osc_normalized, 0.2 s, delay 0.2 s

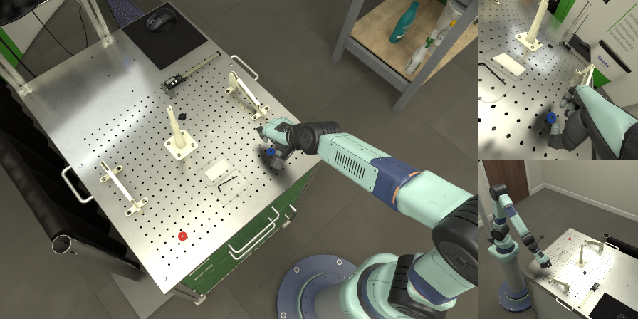R 514 -13 20, 0 0 -100, 100 0 0, 21, tips 16 22 107, 17 72 107, 6 44 74, -10 40 66, -21 39 60. Camera 246 349 914, 31 -27 -91, -66 -76 1

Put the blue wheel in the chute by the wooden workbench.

[0.001, 0.008, -0.033, 0.000, 0.000, 0.000, 0.56, 0.000, 0.000, 0.000, 0.000, 0.000, 0.000, 0.000, 0.000, 0.000, 0.000, 0.000, 0.000, 0.000, 0.000, 0.000]
